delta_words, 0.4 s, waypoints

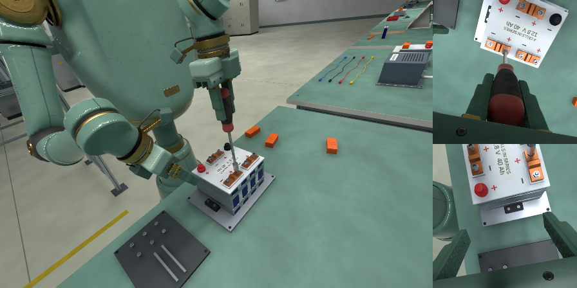R -137 305 346, 34 86 37, 73 0 -68, 94. L -8 192 404, 6 100 -5, 57 1 82, 29. Base. Camera 504, -9 57 82, 99 15 0

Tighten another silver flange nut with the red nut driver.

R right 0 L up 1 away 2 tipnear 3 ccw 50 tipleft 2 close 10
